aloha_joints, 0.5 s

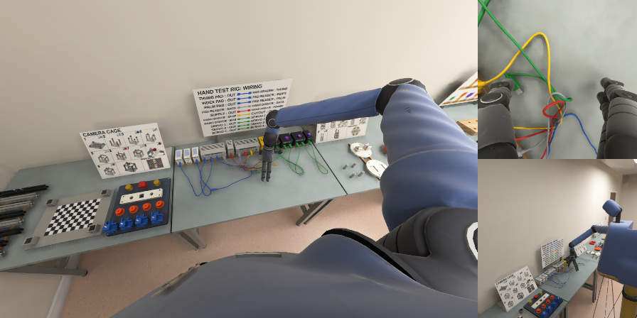R joints 81 46 -113 101 -63 -9 -21, 675 -306 35, -5 1 -100, -96 27 5, 152, tips 0 -92 176, 15 90 178, -15 91 178. Torso joints 874. Base. Head -12 52. Camera 131 -23 883, 60 -12 -79, -21 -98 0
[1.409, 0.808, -1.970, 1.759, -1.099, -0.163, -0.373, 1.00, 0.000, -0.092, 0.176, 0.015, 0.090, 0.178, -0.015, 0.091, 0.178, 0.874, 0.000, 0.000, 0.000, -0.208, 0.907]

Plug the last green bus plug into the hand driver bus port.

[1.403, 0.796, -1.967, 1.754, -1.100, -0.163, -0.366, 1.00, 0.000, -0.092, 0.177, 0.015, 0.091, 0.178, -0.015, 0.090, 0.178, 0.874, 0.000, 0.000, 0.000, -0.208, 0.907]
